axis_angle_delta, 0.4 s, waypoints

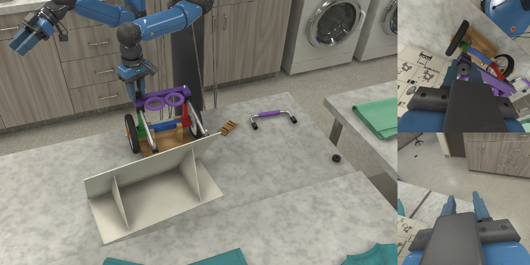R 411 -580 415, 61 -67 -42, -74 -67 0, 40. L 484 -216 260, 0 0 -100, -60 80 0, 28. Base. Camera 1556 -111 1062, -73 7 -68, 10 100 0

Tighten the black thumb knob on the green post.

right position: 0.0 0.0 0.0
left position: -0.1 0.0 -0.3; rotation: 0.32 0.95 0.04 0.1; gripper: 4.4
base: 0.0 0.0 0.0
